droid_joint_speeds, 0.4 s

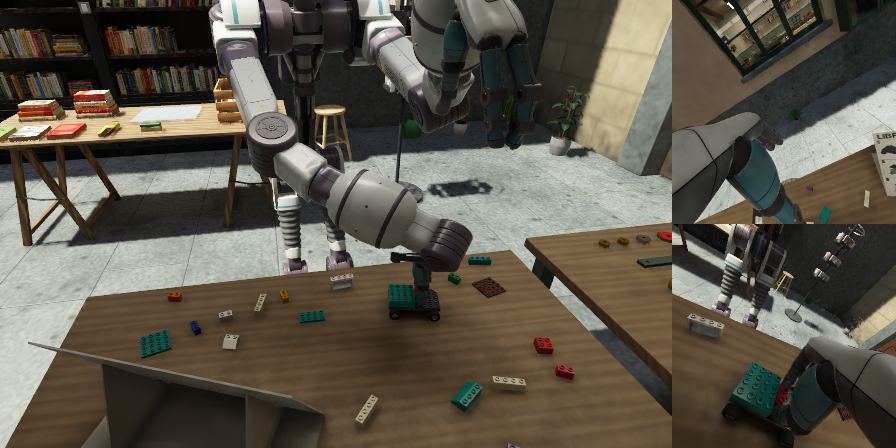R joints 71 0 -87 45 104 -89 -115, 627 142 57, 0 0 -100, -93 38 0, 13, tips 21 35 153, 23 80 154, 9 56 78. L joints 77 3 -23 75 15 -105 22, 860 44 574, 0 0 -100, -100 0 0, 119, tips 21 14 152, 30 -130 154, 6 -130 154. Torso joints 567. Base. Camera 1313 -268 723, -83 23 -52, 27 96 -1

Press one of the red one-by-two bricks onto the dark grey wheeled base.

[0.00, 0.00, 0.01, 0.01, 0.00, -0.01, 0.01, 1.00, 0.000, 0.000, 0.000, 0.000, 0.000, 0.000, 0.000, 0.000, 0.000, 0.00, 0.00, 0.00, -0.02, 0.00, 0.01, 0.00, 0.00, 0.000, 0.000, 0.000, 0.000, 0.000, 0.000, 0.000, 0.000, 0.000, 0.001, 0.000, 0.000, 0.000]
